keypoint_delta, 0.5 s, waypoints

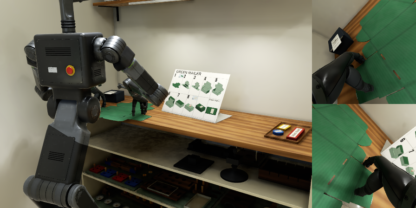R -125 526 1821, -6 99 -13, 58 14 80, 84, tips 15 -2 124, 24 96 125, 6 97 125, -10 40 66, -21 39 59. L -418 525 2028, -11 99 -10, -58 -14 -80, 84, tips 15 3 124, 24 -96 125, 6 -96 125, -10 -40 66, -22 -39 59. Base. Camera 1367, -1 25 97, 100 3 0

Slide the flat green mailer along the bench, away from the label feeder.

R480502471502498500495500493t500500500i500499500m501497501r500499501l500500500 L480500473503500502498500495t500499500i499502500m500500500r500501500l500500500 B500500500
